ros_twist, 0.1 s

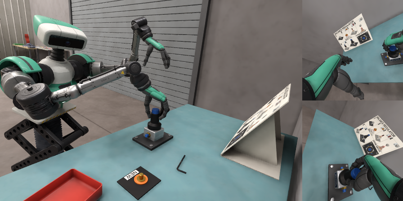R 673 -95 114, 0 0 -100, 86 51 0, 30, tips 15 25 124, 21 69 125, 4 71 125, -12 64 122, -28 67 109. L 598 118 296, 0 0 -100, -100 0 0, 96, tips 15 12 123, 21 -106 124, 4 -106 125, -13 -107 122, -28 -104 102. Camera 849 -761 399, -27 91 -31, 95 31 7

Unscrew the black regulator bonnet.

right_twist: {linear: {x: 0.000, y: 0.000, z: 0.000}, angular: {x: 0.00, y: 0.00, z: 0.73}}
right_gripper: {position: 0.015}
right_thumb: {thumb_x: 0.000, thumb_y: 0.023, thumb_z: -0.009}
right_index: {index_x: 0.002, index_y: -0.017, index_z: -0.007}
right_middle: {middle_x: 0.000, middle_y: 0.000, middle_z: 0.000}
right_ring: {ring_x: 0.000, ring_y: 0.000, ring_z: 0.000}
right_little: {little_x: 0.000, little_y: 0.000, little_z: 0.000}
left_twist: {linear: {x: 0.000, y: 0.000, z: 0.000}, angular: {x: 0.00, y: 0.00, z: 0.00}}
left_gripper: {position: 0.096}
left_thumb: {thumb_x: 0.000, thumb_y: 0.000, thumb_z: 0.000}
left_index: {index_x: 0.000, index_y: 0.000, index_z: 0.000}
left_middle: {middle_x: 0.000, middle_y: 0.000, middle_z: 0.000}
left_ring: {ring_x: 0.000, ring_y: 0.000, ring_z: 0.000}
left_little: {little_x: 0.000, little_y: 0.000, little_z: 0.000}
